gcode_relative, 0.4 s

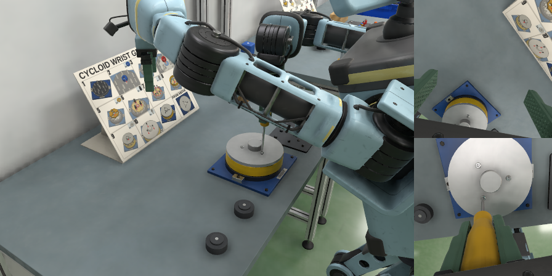R 356 38 195, 0 0 -100, 8 -100 0, 27. L 618 188 301, 0 0 -100, 60 -80 0, 110. Base. Camera 12 855 688, 46 -70 -54, -84 -54 0

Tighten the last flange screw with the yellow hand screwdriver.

T1 G91 G1 X0.3 Y-1.3 Z-0.4 A0.0 B-0.1 C33.5 S0.3
